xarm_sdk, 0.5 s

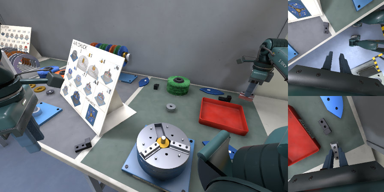R 217 -756 68, 1 0 -100, 23 -97 0, 16. L 399 30 151, 0 0 -100, -96 27 0, 22. Base. Head -37 34. Camera 100 -54 407, 66 -50 -57, -60 -80 0
right.set_servo_cartesian([217.1, -756.5, 67.7, -179.9, -0.5, 13.6])
right.set_gripper_position(123)
left.set_servo_cartesian([399.4, 30.2, 151.1, -179.8, 0.1, -105.5])
left.set_gripper_position(169)
base.move(0.0, 0.0, 0.0)
head.move(-37.1, 34.5)

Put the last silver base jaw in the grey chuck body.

right.set_servo_cartesian([286.6, -649.8, 103.9, -179.6, -0.4, 2.8])
right.set_gripper_position(0)
left.set_servo_cartesian([399.3, 30.5, 150.8, -179.8, 0.1, -105.5])
base.move(0.1, 0.0, 0.0)
